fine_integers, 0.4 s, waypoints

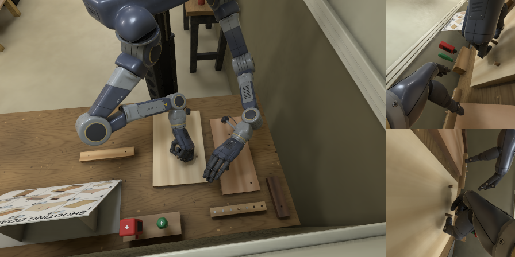R 336 -335 28, 5 -71 -71, 100 7 0, 10, tips 18 29 106, 18 65 108, 6 43 74, -10 40 66, -21 39 59. L 496 -287 85, 31 -59 -74, 30 80 -51, 96, tips 15 12 123, 21 -106 124, 4 -106 125, -13 -107 122, -28 -104 102. Base. Camera 546 -508 819, -29 36 -89, 75 66 2
33648,-33541,2752,16835,18118,-6977,988,1767,2911,10631,1760,6463,10802,629,4334,7392,-992,4003,6573,-2124,3922,5915,49640,-28681,8492,2789,25959,-8341,9600,1502,1201,12308,2110,-10567,12423,399,-10621,12530,-1255,-10690,12155,-2815,-10437,10222,0,0,0

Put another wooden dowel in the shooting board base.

33703,-33664,3544,19835,21277,-2929,991,1773,2915,10630,1822,6461,10801,626,4347,7399,-991,3996,6556,-2127,3914,5861,49613,-28693,8502,2791,25959,-8335,9600,1502,1200,12308,2111,-10567,12423,399,-10621,12530,-1255,-10690,12154,-2816,-10437,10222,0,4,1
